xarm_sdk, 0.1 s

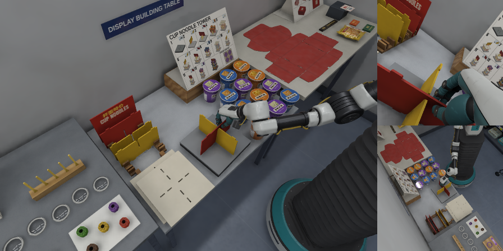R 584 -380 145, 13 -6 -99, 55 -82 12, 0, tips 15 40 124, 24 54 125, 6 54 125, -10 43 56, -22 42 51. Base. Camera 858 198 975, -12 -59 -80, -98 21 0
arm.set_servo_cartesian([584.5, -380.1, 145.2, 173.1, -4.4, 34.4])
arm.set_gripper_position(0)
arm.move_thumb(14.9, 40.0, 123.9)
arm.move_index(23.5, 54.1, 125.0)
arm.move_middle(6.1, 54.1, 124.9)
arm.move_ring(-9.9, 43.3, 55.9)
arm.move_little(-21.9, 41.8, 50.5)
base.move(0.0, 0.0, 0.0)

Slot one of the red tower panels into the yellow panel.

arm.set_servo_cartesian([584.5, -380.9, 141.9, 173.0, -4.5, 34.5])
arm.move_thumb(16.1, 54.4, 118.7)
arm.move_index(22.0, 47.5, 122.5)
arm.move_middle(5.4, 47.4, 121.3)
arm.move_ring(-10.0, 43.5, 55.9)
arm.move_little(-21.6, 41.8, 50.5)
base.move(-0.1, -0.1, 0.0)
